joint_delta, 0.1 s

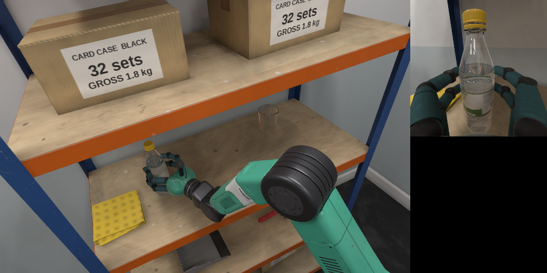R joints 19 29 115 0 -55 90, 703 -219 115, 95 -32 1, -32 -95 0, 55, tips 18 -38 146, 18 33 146, -18 33 146, -18 -38 146. Torso joints 675. Camera 272 243 691, 36 -69 -62, -92 -37 -12

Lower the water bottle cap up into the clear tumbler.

R500499501500500500482t500532490i500455480m500455480r500547482
